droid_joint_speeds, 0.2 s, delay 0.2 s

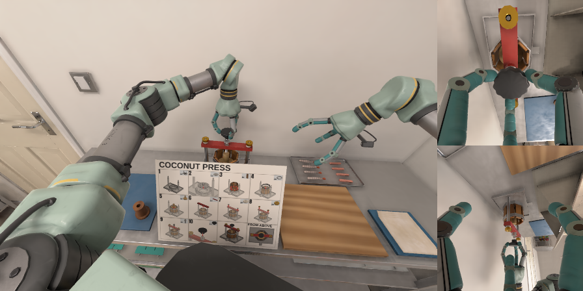R joints 90 23 -74 61 -101 99 38, 630 -64 284, 0 56 -83, -86 42 28, 130, tips 0 -73 147, 63 36 147, -63 36 147. L joints 93 32 -82 68 -134 125 -142, 610 242 252, 0 -1 -100, -70 -71 1, 49, tips 0 34 146, 27 -16 146, -28 -16 146. Torso joints 444. Base. Head 26 40. Camera 105 37 639, 68 33 -65, 44 -90 0

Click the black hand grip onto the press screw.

[0.00, 0.00, 0.00, 0.00, 0.00, 0.00, 0.00, 0.09, 0.000, 0.000, 0.000, 0.000, 0.000, 0.000, 0.000, 0.000, 0.000, -0.05, 0.00, 0.01, 0.01, 0.00, -0.05, 0.03, 0.76, 0.000, 0.000, 0.000, 0.000, 0.000, 0.000, 0.000, 0.000, 0.000, 0.000, 0.000, 0.000, 0.00, 0.00, 0.00]
